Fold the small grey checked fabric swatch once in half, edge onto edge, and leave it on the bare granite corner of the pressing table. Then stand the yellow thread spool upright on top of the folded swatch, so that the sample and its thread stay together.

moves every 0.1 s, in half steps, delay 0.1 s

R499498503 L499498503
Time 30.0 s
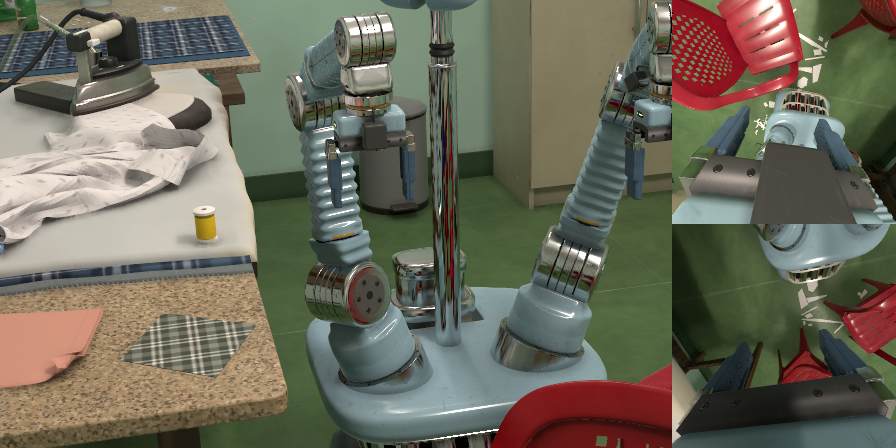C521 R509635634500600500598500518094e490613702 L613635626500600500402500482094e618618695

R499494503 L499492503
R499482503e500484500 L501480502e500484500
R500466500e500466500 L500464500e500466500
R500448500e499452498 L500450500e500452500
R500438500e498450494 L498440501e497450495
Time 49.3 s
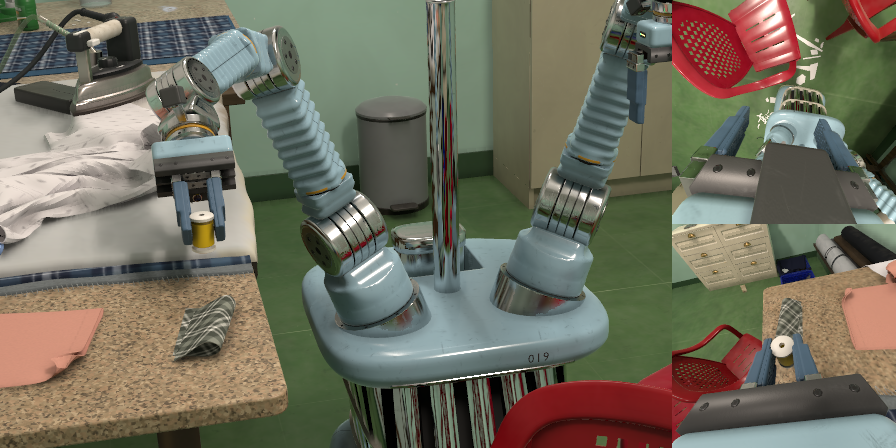C521 R459613548514551415401500484026e470592679 L613608626500600500402500482094e618590695

R507516376497518499500
R505514406497514499500
R503510437497510499500
R501502470
R502498489498502501500
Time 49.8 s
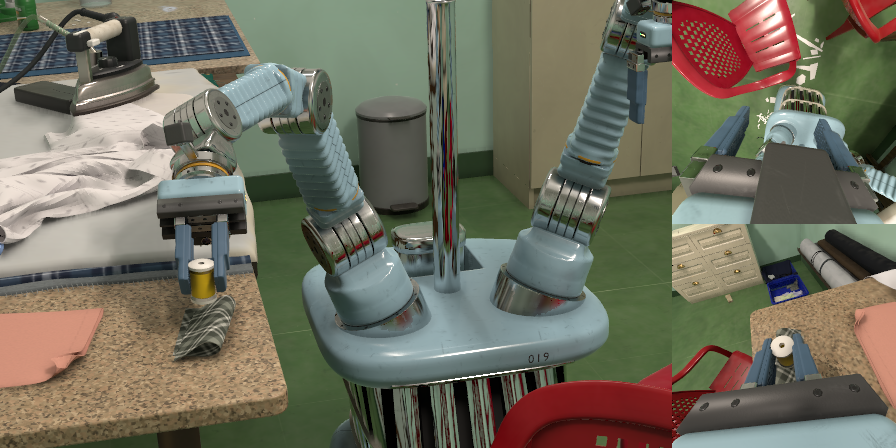C521 R461617524504550414400500496026e482600651 L613608626500600500402500482094e618590695

hold
hold
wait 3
R496494505
hold
hold
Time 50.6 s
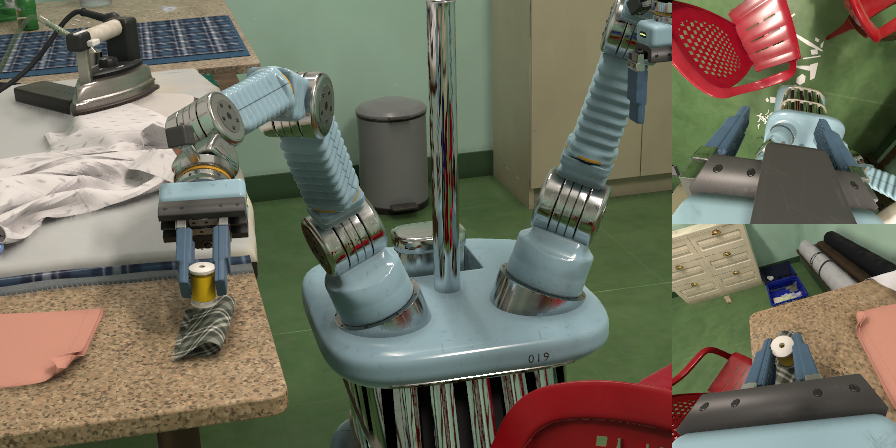C521 R461617523503550414400500496026e483601650 L613608626500600500402500482094e618590695

hold
R501510502
R501522502
R498530501
R497526502e504500499
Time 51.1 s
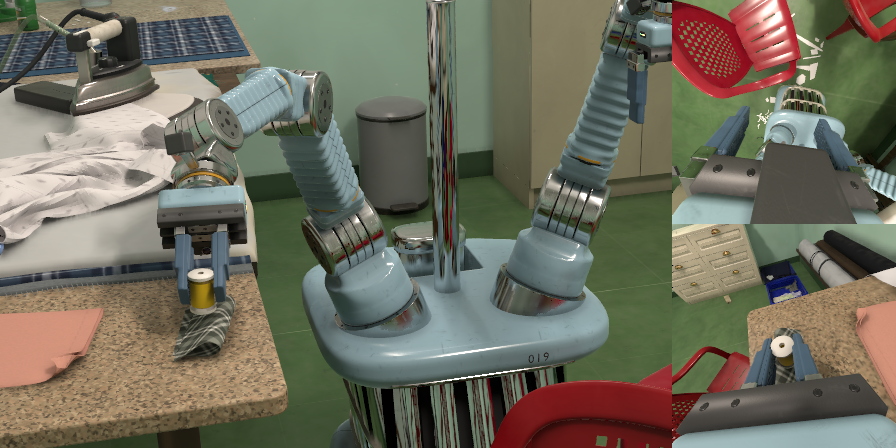C521 R461620524503550413400500496026e483601650 L613608626500600500402500482094e618590695

R495522503
R497518502
hold
hold
hold
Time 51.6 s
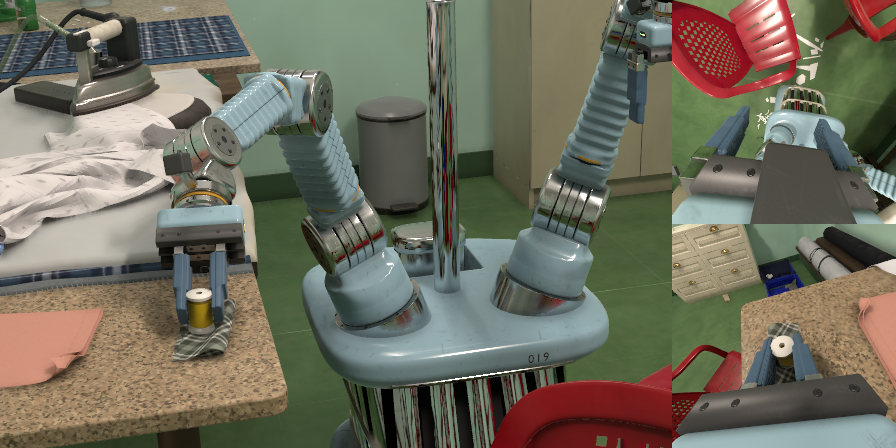C521 R460625524503550414400500496026e483601651 L613608626500600500402500482094e618590695

hold
hold
R501498502
R503498501
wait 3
R501496502500500500520
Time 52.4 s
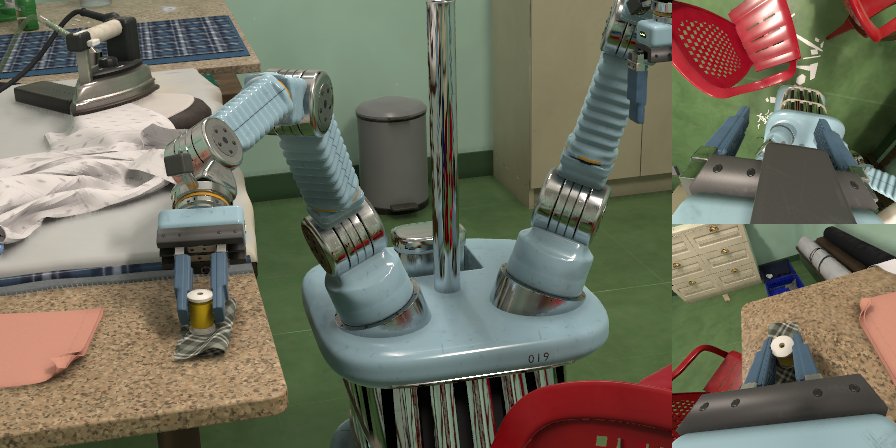C521 R460625523503550414400500496026e483601650 L613608626500600500402500482094e618590695

hold
hold
R499496503
R501494504
R499484513
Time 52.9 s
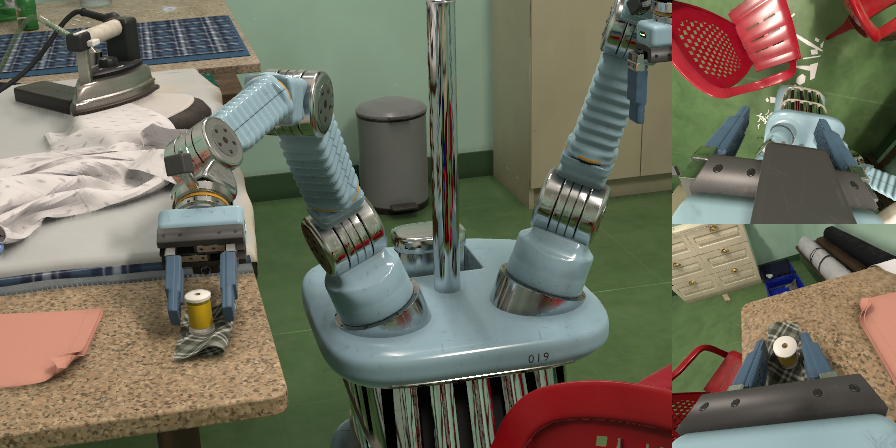C521 R460625523503550414400500496046e483601650 L613608626500600500402500482094e618590695

R500472522
R500454534
R501440543500500500517
R500426546
R500418542500500500521
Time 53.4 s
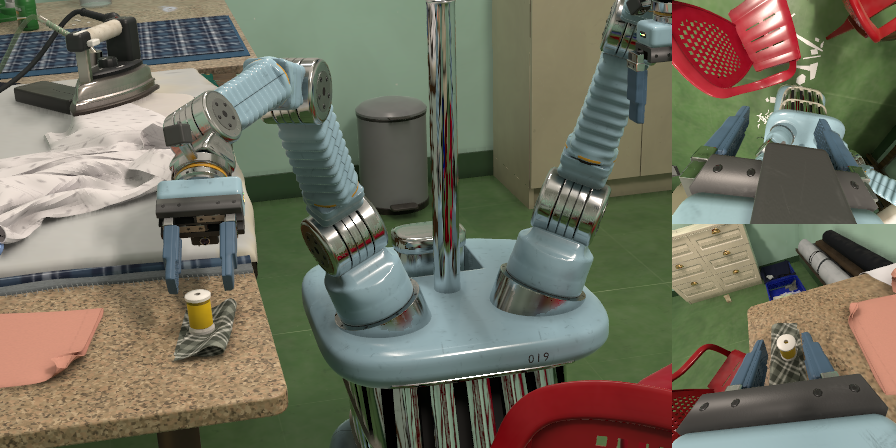C521 R460617530503550414400500496056e483598655 L613608626500600500402500482094e618590695

R499428530
R500448522
R501472512
hold
hold
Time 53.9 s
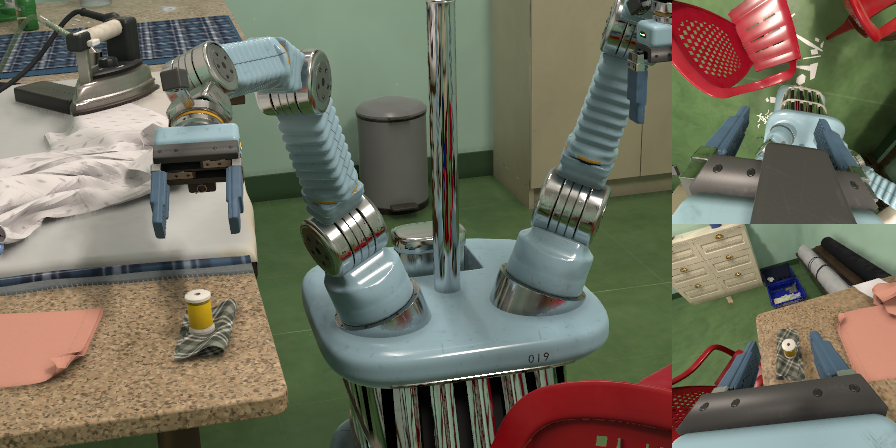C521 R460605536503550414400500496070e482595660 L613608626500600500402500482094e618590695

R501496502
hold
hold
hold
hold
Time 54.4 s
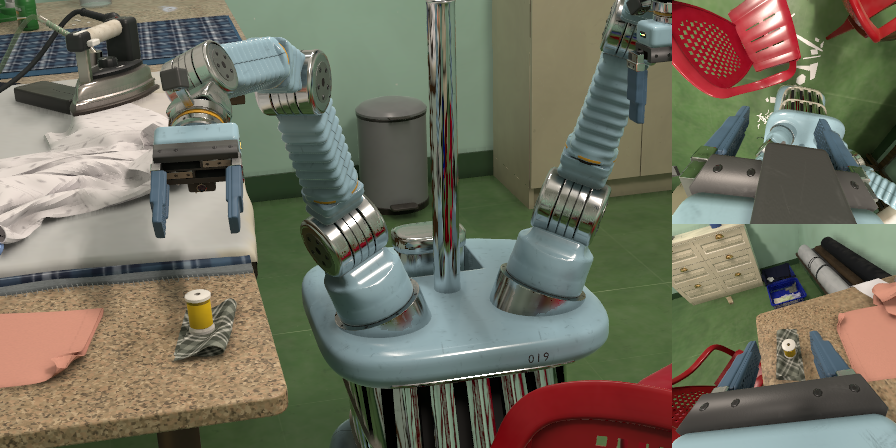C521 R460605535503550414400500496070e482595660 L613608626500600500402500482094e618590695

hold
hold
hold
hold
hold
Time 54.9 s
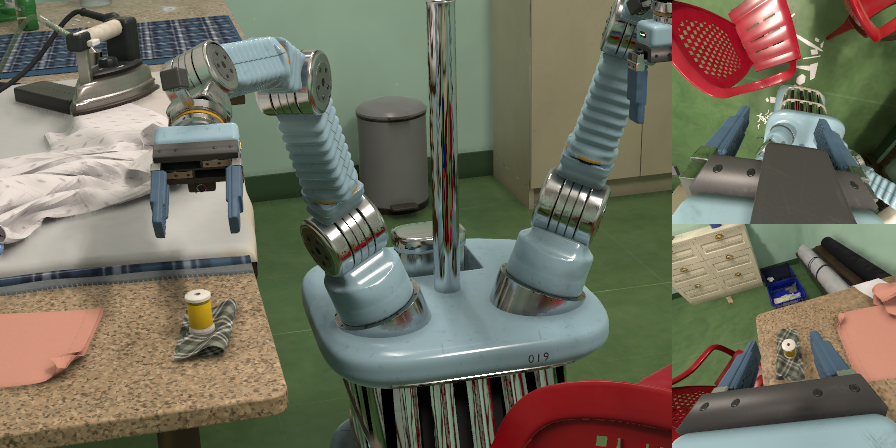C521 R460605535503550414400500496070e482595660 L613608626500600500402500482094e618590695

done
